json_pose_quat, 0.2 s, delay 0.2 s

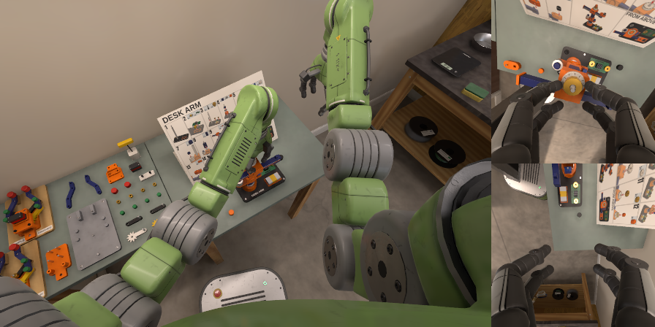R 566 -325 338, 0 -1 -100, 94 33 0, 66, tips 19 -41 146, 18 41 147, -18 41 146, -18 -41 146. L 462 -112 221, 0 0 -100, 58 -82 0, 33, tips 19 25 147, 18 -24 147, -18 -23 146, -18 23 146. Base. Camera 99 -15 871, 48 -9 -87, -19 -98 0
{"right": {"position": [0.566, -0.325, 0.338], "rotation": [0.003, 0.579, 0.815, -0.004], "gripper": 0.066, "thumb": [0.019, -0.041, 0.146], "index": [0.018, 0.041, 0.147], "middle": [-0.018, 0.041, 0.146], "ring": [-0.018, -0.041, 0.146]}, "left": {"position": [0.462, -0.112, 0.221], "rotation": [0.001, 0.953, 0.302, -0.003], "gripper": 0.033, "thumb": [0.019, 0.025, 0.147], "index": [0.018, -0.024, 0.147], "middle": [-0.018, -0.023, 0.146], "ring": [-0.018, 0.023, 0.146]}, "base": [0.000, 0.000, 0.000]}

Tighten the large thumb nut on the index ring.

{"right": {"rotation": [0.003, 0.579, 0.815, -0.005]}, "left": {"position": [0.476, -0.119, 0.221], "rotation": [0.003, 0.714, 0.700, -0.001], "thumb": [0.019, 0.024, 0.147], "middle": [-0.018, -0.024, 0.147], "ring": [-0.018, 0.024, 0.147]}}
